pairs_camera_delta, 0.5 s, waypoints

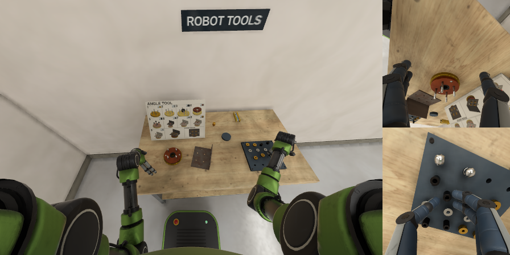R 557 174 871, 0 62 78, -87 39 -31, 23, tips 0 -21 146, 12 20 147, -12 20 147. L -261 214 785, 22 49 84, -50 -68 53, 126, tips 0 75 145, 12 -74 147, -12 -74 147. Base. Head 0 52. Camera 846, 0 -62 -78

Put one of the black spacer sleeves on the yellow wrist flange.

R: position x=-3 y=+9 z=+16 grip=+1 thumb thumb_x=+0 thumb_y=+0 thumb_z=+0 index index_x=+0 index_y=+0 index_z=+0 middle middle_x=+0 middle_y=+0 middle_z=+0 | L: position x=+0 y=+0 z=+0 rotation rx=+0.0 ry=+0.1 rz=-0.1 | base forward=+0 left=+0 turn_left=+0.0 | head pan=-0.1 tilt=+0.0
